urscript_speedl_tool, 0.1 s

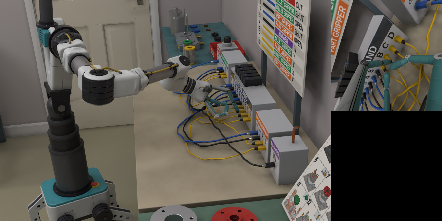R 228 810 1608, 86 51 7, -51 86 -4, 13, tips 0 8 196, 13 7 146, -14 8 146. Base. Camera 877, -3 45 89, 100 6 0

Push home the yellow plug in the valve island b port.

speedl(in_tool([-0.005, 0.018, -0.064, 0.00, 0.00, 0.00]), a=5)
rq_move(225)
set_thumb([0.000, -0.017, 0.004])
set_index([0.000, 0.000, 0.000])
set_middle([0.000, 0.000, 0.000])
set_base([0.000, 0.000, 0.00])
